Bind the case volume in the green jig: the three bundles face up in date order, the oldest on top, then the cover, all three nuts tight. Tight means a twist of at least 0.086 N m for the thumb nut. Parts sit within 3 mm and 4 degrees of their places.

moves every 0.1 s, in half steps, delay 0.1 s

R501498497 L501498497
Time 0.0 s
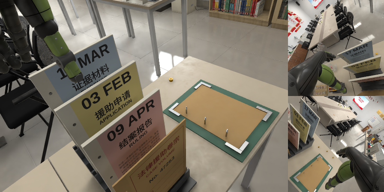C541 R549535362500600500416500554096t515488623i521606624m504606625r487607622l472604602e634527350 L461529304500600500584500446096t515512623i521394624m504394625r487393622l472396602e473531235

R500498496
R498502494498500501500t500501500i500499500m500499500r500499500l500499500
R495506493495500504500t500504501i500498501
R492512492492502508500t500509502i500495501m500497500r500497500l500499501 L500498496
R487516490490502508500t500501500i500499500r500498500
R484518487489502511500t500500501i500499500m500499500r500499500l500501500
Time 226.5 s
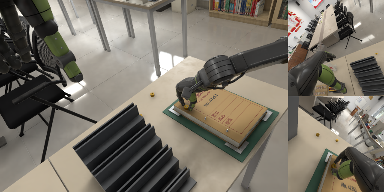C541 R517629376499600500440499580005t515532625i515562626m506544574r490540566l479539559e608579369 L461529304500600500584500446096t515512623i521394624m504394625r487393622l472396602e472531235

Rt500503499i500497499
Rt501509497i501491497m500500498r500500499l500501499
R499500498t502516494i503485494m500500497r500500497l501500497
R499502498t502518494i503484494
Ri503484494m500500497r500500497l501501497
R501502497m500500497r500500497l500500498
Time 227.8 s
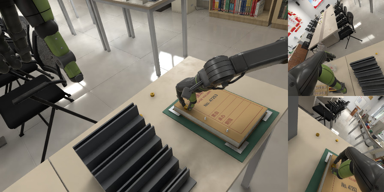C541 R517630376499600500440499580003t515533624i516559625m507544565r491541558l479540552e608579369 L461529304500600500584500446096t515512623i521394624m504394625r487393622l472396602e472531235

R501500497
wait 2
Rm500501500r500502499l500501500
R499502498
hold
R501502497
hold
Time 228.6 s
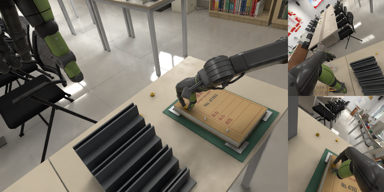C541 R517630376499600500440499580004t515533624i516560625m507545563r490543556l478542551e608579369 L461529304500600500584500446096t515512623i521394624m504394625r487393622l472396602e472531235

R501500497
hold
hold
R501502497
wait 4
R501500497500504500500
R501500497500514500500
R499502498500520500500
R501502497502522499500
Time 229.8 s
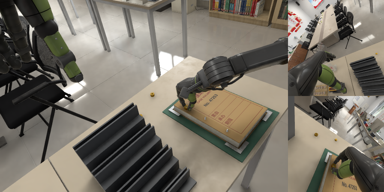C541 R517630376499600500447499585004t514533624i516559625m507545563r490543556l478542551e607580369 L461529304500600500584500446096t515512623i521394624m504394625r487393622l472396602e472531235

R501500497502522499500
R501500497500522500500
R501502497500524500500
R501502497500524500500
R502500499500522500500t506517494
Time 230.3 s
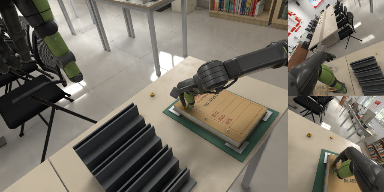C541 R517630376499600501466499594003t512534624i517559625m507545563r490543556l478542551e601582370 L461529304500600500584500446096t515512623i521394624m504394625r487393622l472396602e472531235

R502500499500522500500
R502500499502522499500
R501500497502524499500
R502502499500520500500t508517495
R502502499500514500500
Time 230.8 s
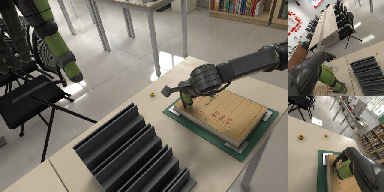C541 R517630376499600501484499599003t510534624i517559625m507545563r490543556l478542551e596584369 L461529304500600500584500446096t515512623i521394624m504394625r487393622l472396602e472531235

R502500499499510498500t510517495
R501500497499510498500t511518495
R501502497500508500500
R503502497502508499500t512518494
R503502497502508499500
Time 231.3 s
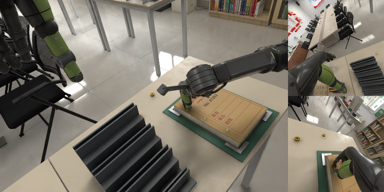C541 R517630376499600501491499600003t510534624i517559625m507545563r490543556l478542551e594584369 L461529304500600500584500446096t515512623i521394624m504394625r487393622l472396602e472531235

R499498498500498500500
Rt513518494i501485495
hold
hold
hold
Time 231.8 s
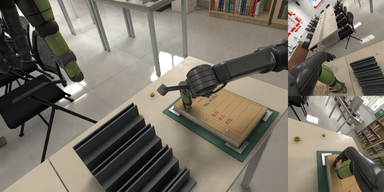C541 R517630376499600501490499599003t511534624i516559625m507545563r490543556l478542551e594584369 L461529304500600500584500446096t515512623i521394624m504394625r487393622l472396602e472531235

Rt510514496i501489496
Rt503505499i500496499
Rt500499500i500501500
Rt500497500i500503500
Rt501497500i500503500
R501498497
hold
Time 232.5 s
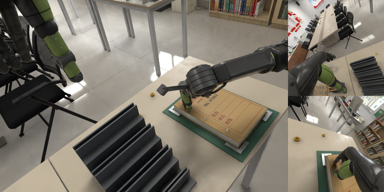C541 R517630376499600501490499600008t511530624i516563625m507545563r490543556l478542551e594584369 L461529304500600500584500446096t515512623i521394624m504394625r487393622l472396602e472531235

hold
Rt501499500
hold
Rt502498500
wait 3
R501492497
R499488498t500495500i499505500m500500502r500499502l500499501
R499482498t501496500m500498504r500498504l501498503
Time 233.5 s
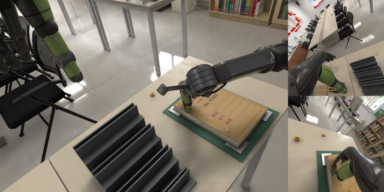C541 R517629376499600501490499600011t512528624i516564625m507545563r490543556l478542551e594584369 L461529304500600500584500446096t515512623i521394624m504394625r487393622l472396602e472531235

R501478497t502495500i499506500m500499507r500497505l501498506
R501480497500498500500m500500505r500499506l501498504
R500484500500496500500m500500504l500500502
R497486503500494500500t501500500i500501500r500500504l500500502
R493486505500490500500m500500502r500500502l500500502
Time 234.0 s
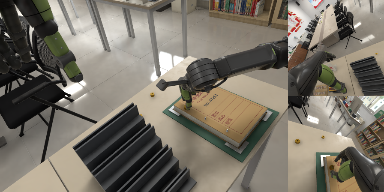C541 R516625377499600501488499599018t514523624i515570625m507544571r490541564l479539556e594582370 L461529304500600500584500446096t515512623i521394624m504394625r487393622l472396602e472531235

R489484509500488500500m500500502r500500502l500499502
R486484512500486500500m500500502l500500502
R480484519500482500500m500500502r500500501
R474484526502480499500
R470488532502480499500m500500502
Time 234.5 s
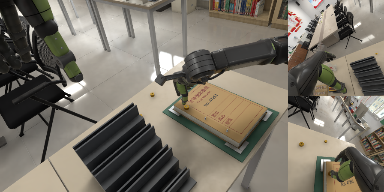C541 R511621382500600501473499596018t515523624i515570625m507544573r490541566l478539559e594580370 L461529304500600500584500446096t515512623i521394624m504394625r487393622l472396602e472531235

R466492533500478500500
R465492536501478502500
R462492539501478502500
R462496539500478500500
R461500538500478500500
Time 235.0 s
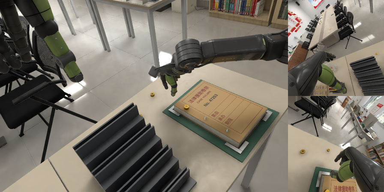C541 R502620393500600500454500589018t515523624i515570625m507543575r490541566l478539559e590579370 L461529304500600500584500446096t515512623i521394624m504394625r487393622l472396602e472531235

R461508538501478502500
R460512540501480502500
R461516538503482501500
R465520532503482501500
R470524527500484500500
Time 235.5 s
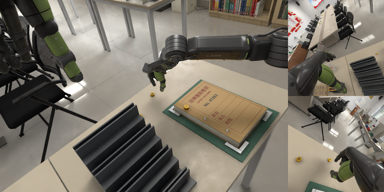C541 R491625403500600500438500579018t515523624i515570625m507543575r490541566l478539559e582580369 L461529304500600500584500446096t515512623i521394624m504394625r487393622l472396602e472531235

R473526524500488500500
R480528519501492502500
R486528514501494502500
R490526508
R495524504
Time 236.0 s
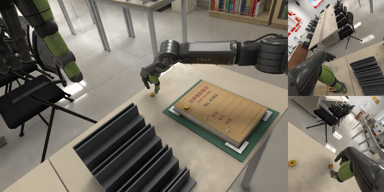C541 R486632409500600500433500574018t515523624i515570625m507543575r490541566l478539559e576583367 L461529304500600500584500446096t515512623i521394624m504394625r487393622l472396602e472531235

R497520499
R499516498
R499510498
R499504498
hold
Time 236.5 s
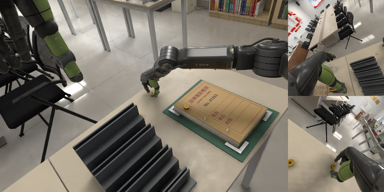C541 R485637409500600500433500574018t515523624i515570625m507543575r490541566l478539559e575585367 L461529304500600500584500446096t515512623i521394624m504394625r487393622l472396602e472531235

R501498497
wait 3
Rt501506499i501493498m500500499
R501498497t500502501i499498500m499500500
R501500497t501508498i501491498m500500498r500500499l501500499
Rt501516495i502484495m500500497r500500497l501500497
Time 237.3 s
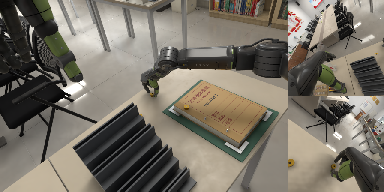C541 R485637409500600500433500574012t515527624i515566625m506543574r490541566l479539559e575585366 L461529304500600500584500446096t515512623i521394624m504394625r487393622l472396602e472531235

R501500497t500498500i500502500m500500501r500500501l500500501
R501500497m500500502l500500501
R501502497t499491503i498511503r500500502
Ri499505501
Rt500499500i499501500
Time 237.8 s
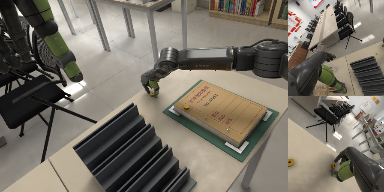C541 R485638409500600500433500574016t515525625i515569625m507544575r490540566l479539559e575585366 L461529304500600500584500446096t515512623i521394624m504394625r487393622l472396602e472531235

Ri500499500
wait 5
Rt500504500i500495500
hold
Ri500494500
Rt500503500i500494500
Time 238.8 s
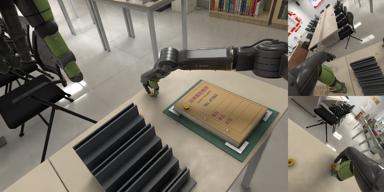C541 R485638409500600500433500574011t515528624i515565626m507543575r490540566l479539559e575585366 L461529304500600500584500446096t515512623i521394624m504394625r487393622l472396602e472531235

Rt500503500i501494500
Rt500503501i501494500
Rt500503500i501493499
Ri500495498m500500499
Rt500508497i501491496m500500497r500500498l500500498
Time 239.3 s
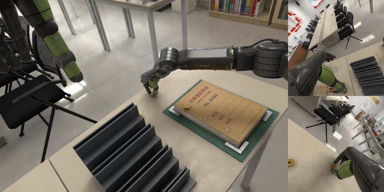C541 R485638409500600500433500574006t515530625i516559626m507544574r490540566l479539559e575585366 L461529304500600500584500446096t515512623i521394624m504394625r487393622l472396602e472531235

Rt501513495i502487495r500500497
Rt501513496i502488496m500500497r500500497l501500497
Rm500500497r500500497
Rm500500497r500500497l501501498
Rm500500497r500500497l500500498
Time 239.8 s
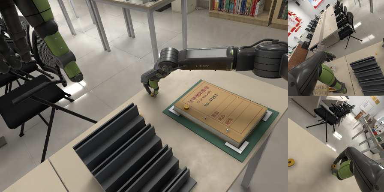C541 R485638409500600500433500574004t515531624i516558625m507544570r490540562l479539556e575585366 L461529304500600500584500446096t515512623i521394624m504394625r487393622l472396602e472531235

hold
Rm500500497r500500497l500500498
hold
R501496497
R501492497m500500497r500501498l500501498
R501488497
R499482498
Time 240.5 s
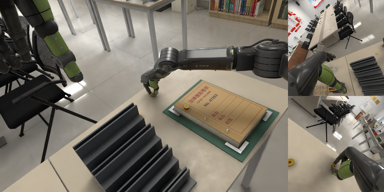C541 R485638409500600500433500574004t515531624i516558625m507544565r490541558l479540552e575585366 L461529304500600500584500446096t515512623i521394624m504394625r487393622l472396602e472531235

R499478498m500501498r499501499l500501499
R499478498
R503478497502498499500
R508478492502496499500r500502499
R513476488500496500500
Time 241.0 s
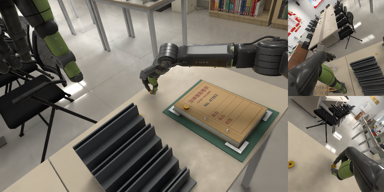C541 R485633409500600500432500574005t515531624i516558625m507545563r490542556l478542551e575583367 L461529304500600500584500446096t515512623i521394624m504394625r487393622l472396602e472531235

R514474481500494500500
R520472475500492500500
R529470464500492500500
R535470460499492498500
R540474455499490498500
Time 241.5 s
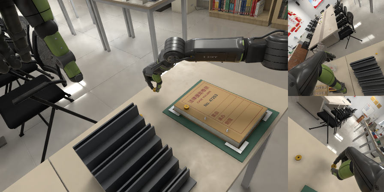C541 R491626403500600501428499569005t515531624i516558625m507545562r490543556l478542551e586580370 L461529304500600500584500446096t515512623i521394624m504394625r487393622l472396602e472531235

R545478451500490500500
R550480447500490500500
R550482443497490499500
R552486442497488499500
R554490441500488500500
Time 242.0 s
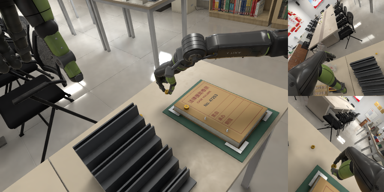C541 R502622391500600501422499563005t515532624i516558625m507545562r490543556l478542551e598578371 L461529304500600500584500446096t515512623i521394624m504394625r487393622l472396602e472531235

R555492440500490500500
R555494440499490498500
R553496444499490498500
R549498445497490499500
R544502449497490499500
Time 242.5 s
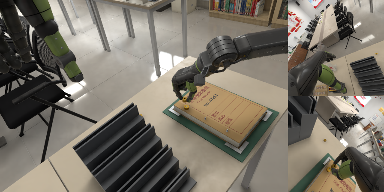C541 R518620374500600501416499554005t515532624i516558625m507545562r490543556l478542551e616573368 L461529304500600500584500446096t515512623i521394624m504394625r487393622l472396602e472531235

R541504453500490500500
R537508459500492500500
R533510465499494498500
R524510473499496498500
R516508481500496500500
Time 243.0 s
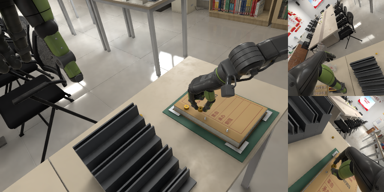C541 R528623364501600501412500548005t515532624i516558625m507545562r490543556l478542551e625570366 L461529304500600500584500446096t515512623i521394624m504394625r487393622l472396602e472531235

R511508489t502512496
R510506492
R504506494
R500504496
R501502497
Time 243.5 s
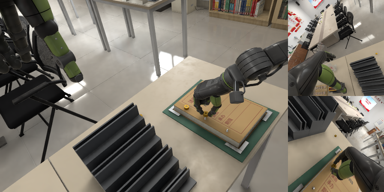C541 R530625361500600501411500546004t517532624i516559625m507545562r490543556l478542551e626569365 L461529304500600500584500446096t515512623i521394624m504394625r487393622l472396602e472531235

R501500497
hold
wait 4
Rt499512497
R501500497
hold
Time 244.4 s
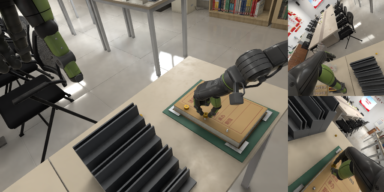C541 R530626361500600501411500547005t516532624i516559625m507545562r490543556l478542551e626569365 L461529304500600500584500446096t515512623i521394624m504394625r487393622l472396602e472531235

R501502497
R502502499
R500504500
R500502500
R501502497
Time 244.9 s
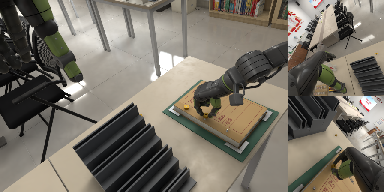C541 R530627362500600501411500547005t515532624i516559625m507545562r490543556l478542551e626570365 L461529304500600500584500446096t515512623i521394624m504394625r487393622l472396602e472531235

R501502497
hold
R500500496
R500502496
hold
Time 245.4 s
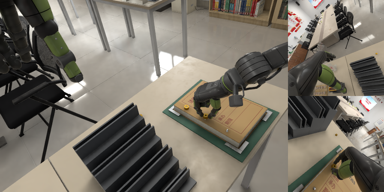C541 R530628361500600501412500547004t515532624i516559625m507545562r490543556l478542551e626570365 L461529304500600500584500446096t515512623i521394624m504394625r487393622l472396602e472531235

R501500497
hold
hold
R502500499
hold
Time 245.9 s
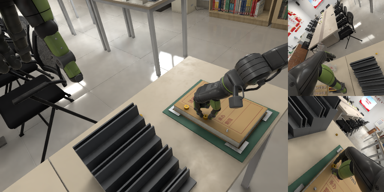C541 R530629361500600501411500547004t515532624i516559625m507545562r490543556l478542551e626570365 L461529304500600500584500446096t515512623i521394624m504394625r487393622l472396602e472531235

hold
R501496497
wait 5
Rt501506498i501493498
R502498499t500501500i500499500
Rt500498500i500502500
Rt500496500i500504500
hold
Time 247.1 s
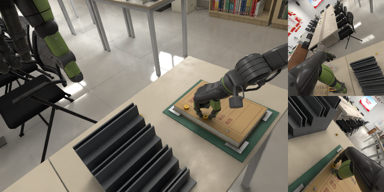C541 R530629362500600501411500547008t516530624i516562626m507545562r490543556l478542551e626570365 L461529304500600500584500446096t515512623i521394624m504394625r487393622l472396602e472531235

Rt500499500
Ri500502500m500500502r500499502l500499501
Rm500499507r500498505l500498505
Ri499501500m500499505r500499504l500499504
Rm499499508r500498506l500499503
Rr500499505l501498503
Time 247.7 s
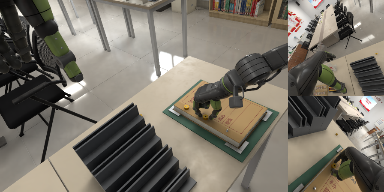C541 R530629362500600501412500547010t516529624i515565626m507544568r490542560l478540555e626570365 L461529304500600500584500446096t515512623i521394624m504394625r487393622l472396602e472531235

Rm499500505
Rm500500502r500500502l501499503
Rt500504500i501494500m500500502r500500502l500501503
Rl500501502
Ri501493499
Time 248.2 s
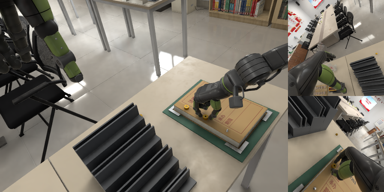C541 R530629362500600501411500547006t516531624i516561626m506543574r490540566l479539560e626570365 L461529304500600500584500446096t515512623i521394624m504394625r487393622l472396602e472531235

Rt499500500i500497499
Rt500505499i501493498m500500499r500500499l500500499
Rt501511497i502488496m500500497r500500497l501500497
Rt501514496i502485495
Ri502486495m500500497r500500497
Rt501514496i502485495m500500497r500500497l501500497
Rm500500497
Rm500500497r500500497
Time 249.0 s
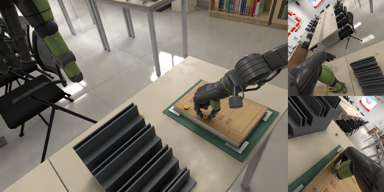C541 R530629362500600501411500546003t515533624i516559625m506544570r490540562l480539556e626570365 L461529304500600500584500446096t515512623i521394624m504394625r487393622l472396602e472531235

Rm500500497r500500497l500500498
hold
Rm500500497r500501497l500501498
hold
Rt502514495m500500497l500501499
hold
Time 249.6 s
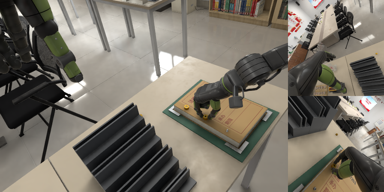C541 R530629362500600501411500546003t515533624i516559626m506544565r490541557l479540552e626570365 L461529304500600500584500446096t515512623i521394624m504394625r487393622l472396602e472531235

Rm500501498r499501499l500501499
hold
hold
Rr500501499l500501500
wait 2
Rt501509497i502491497m500500501r500499501l500499501
Rt500497500i500503500m500500502r500499502l500499502
Rt499495500i501505500m500500503r500499503
Rt495497500i505503500l501500502
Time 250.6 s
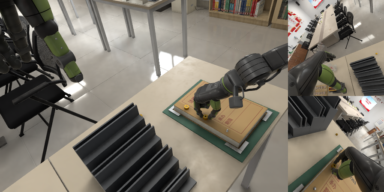C541 R530629362500600501411500547006t515531624i516561626m506545564r490541558l478541552e626570365 L461529304500600500584500446096t515512623i521394624m504394625r487393622l472396602e472531235

Rt490501500i509499500m500500502r500500502
Rt488505500i511495500m500500502r500500502l501500502
Rt492507500i508494500
Rt499508500i501492499m500500502
Rt507512499i495488497r500500501
